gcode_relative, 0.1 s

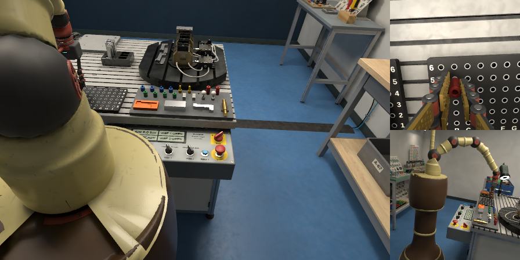R 721 150 961, 0 0 -100, -23 -97 0, 16. Base. Camera -250 -154 1505, 72 -18 -67, -21 -98 4

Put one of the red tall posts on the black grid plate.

G91 G1 X0.5 Y0.0 Z-1.7 A0.0 B0.0 C0.0 S0.2
